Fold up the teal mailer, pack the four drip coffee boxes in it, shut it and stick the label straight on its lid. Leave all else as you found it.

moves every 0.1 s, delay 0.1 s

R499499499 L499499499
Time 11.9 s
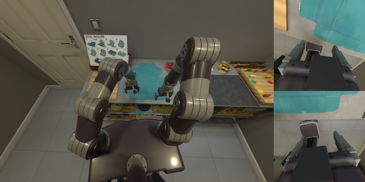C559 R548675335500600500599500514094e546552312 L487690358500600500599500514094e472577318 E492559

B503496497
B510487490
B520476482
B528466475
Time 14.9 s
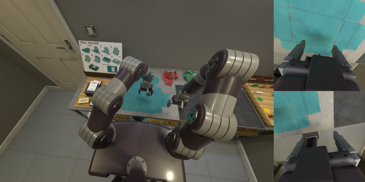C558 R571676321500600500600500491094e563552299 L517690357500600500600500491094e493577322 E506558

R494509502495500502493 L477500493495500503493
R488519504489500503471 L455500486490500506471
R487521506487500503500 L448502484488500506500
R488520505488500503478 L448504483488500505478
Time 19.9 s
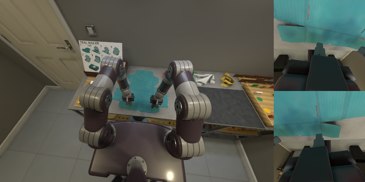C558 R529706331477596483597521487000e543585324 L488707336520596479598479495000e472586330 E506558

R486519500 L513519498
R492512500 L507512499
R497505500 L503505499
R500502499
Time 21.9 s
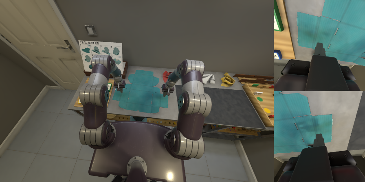C559 R562701364495600493599504490000e560589329 L461701374504600492600495491000e457589338 E506558

R509516542505500496500 L499517543505500502500
R508517533505500496500 L499519535505500502500
R507516522504500497500 L499517524505500502500
R505509511 L499510512
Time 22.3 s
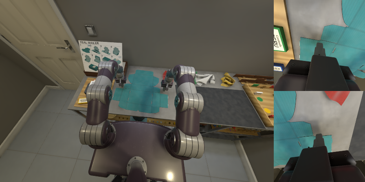C559 R566709380499600498600500490000e560602333 L460709391501600497600499491000e458604342 E506558

R502502503502500499500
hold
hold
hold
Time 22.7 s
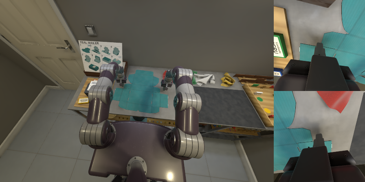C559 R567710382501600500600499490000e560603333 L460711393500600499600500491000e458605343 E506558

hold
R492500498500503500500 L495500508500504501500
R485502496500505501500 L490501515501507501500
R488510497500504501500 L492509511501505500500
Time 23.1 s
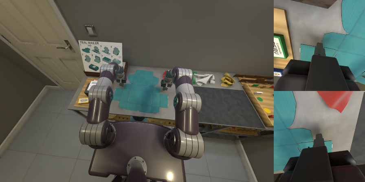C559 R564711382500600500599500487000e558603333 L458711396500600499599500487000e456609343 E506558

R494517498 L498517504
R498514499 L501514500
R499507499 L502507498
R497502500 L504502497
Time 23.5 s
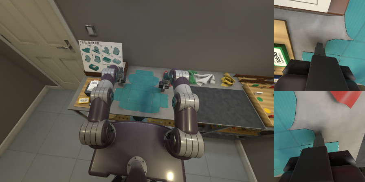C559 R562717381500600500599500485000e557608333 L457717398500600500599500484000e456615343 E506558

R495501499 L506501497
R494501500 L506501498
R494501500 L505501498
R495501500 L505501498
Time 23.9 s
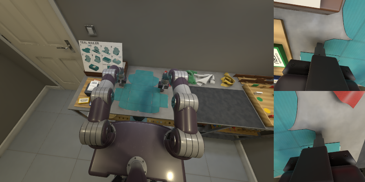C558 R560717382500600500599500485000e556609334 L459717398499600500599501484000e458615344 E506558

R497500500 L504500497
R500500499500498500500 L507500492500498499500
R505500499501496501500 L511500486499497499500
R508500499501496501500 L514500482499496499500
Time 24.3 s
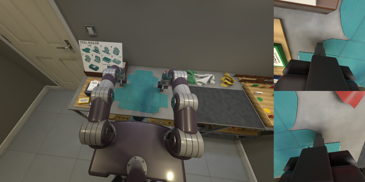C559 R562717382501600500599499488000e557608334 L461717395499600501599501487000e460612343 E506558

R508500499500496501500 L514500482499496499500
R504498499 L511498488
R499495499 L507495494
R496490500 L506490497
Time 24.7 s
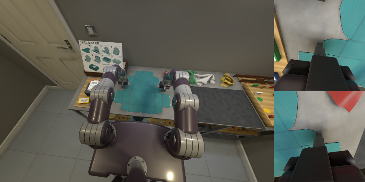C559 R564716382501600500600499491000e558608334 L463716391498600501599502490000e460608342 E506558

R493486500 L506487497
R490483500 L508484497
R489482500 L511481498
R486482500 L515481497
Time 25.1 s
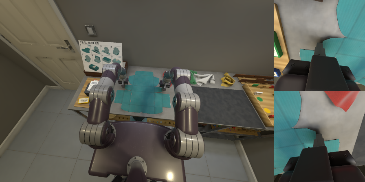C559 R563710382501600500600499491000e557602333 L465710391498600500600502490000e462602342 E506558

R482483501 L518482497
R475485502501500506500 L523486496499500494500
R470489503501500511500 L529489496499500489500
R467495504501500512500 L533495495498500488500
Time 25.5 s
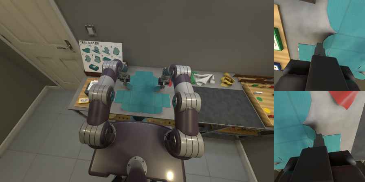C558 R555702383496600501600504491000e554597334 L472702391503600500599497490000e465597341 E506558

R468497504502500511500 L534497495499500489500
R468502502502500509500 L535501495499500491500
R468508501501500508500 L534508494499500492500
R470516502500500507500 L530515495500500493500
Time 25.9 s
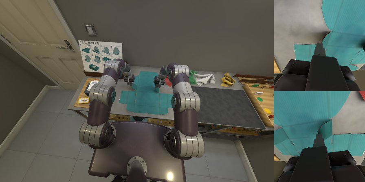C559 R541703384482598502598518491000e550599333 L487702389517598498598483491000e469599340 E506558

R474520503501500505500 L525520496500500494500
R480522501501500503500 L518522497
R487520500 L512520498
R493512499 L506512499
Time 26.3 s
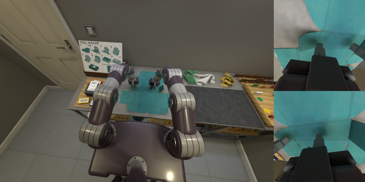C559 R530713385476597502597524491000e546608334 L498713387523597497597476491000e473608340 E506558

R497504499 L502505499
hold
R502497499 L499497499
R509483499500500498500 L491483501501500502500
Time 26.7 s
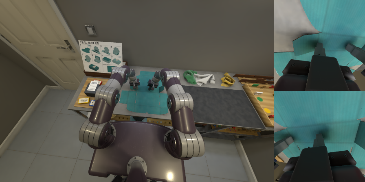C559 R529714385476597502597524491000e546609334 L498714387524597497597476491000e473609340 E506558

R516470498500500496500 L482471501501500504500
R525467496499500494500 L474467501501500506500
R533472494499500492500 L467471501500500508500
R540480492498500494500 L459479501498500507500
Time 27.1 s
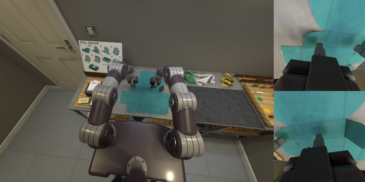C559 R538703385483598502598517491000e549597333 L490703388517598499598483491000e469596339 E506558

R544487487496499496500 L454487498497500505500
R542492478495499497500 L455492487497501504500
R536495467495500497500 L459494475496501504500
R524497457496500497500 L467497465496500504500
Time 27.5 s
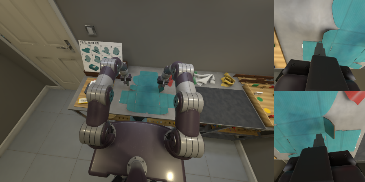C559 R556698377488599497599512491000e558590329 L471698384511599495599489490000e460589338 E506558

R514501451496500497500 L476502457496500504500
R506504449495500497500 L484504452496501504500
R501506449495499497500 L489505450496501503500
R499508450495499498500 L490507450496500503500
